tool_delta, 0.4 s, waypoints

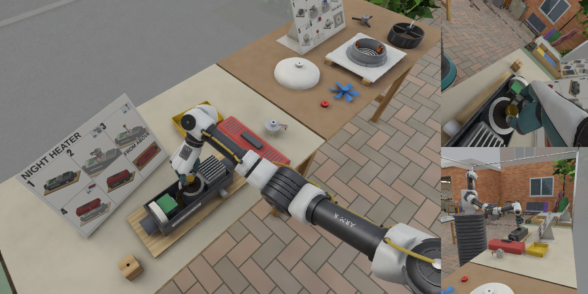R -112 793 462, 0 100 0, -62 0 -78, 11, tips 15 29 124, 16 65 125, 6 45 63, -10 42 56, -22 42 51. Base. Camera 931, -1 80 60, 100 1 0

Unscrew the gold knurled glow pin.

R501499499501500496489t501511497i501489497m500500500r500500500l500500500 B500500500
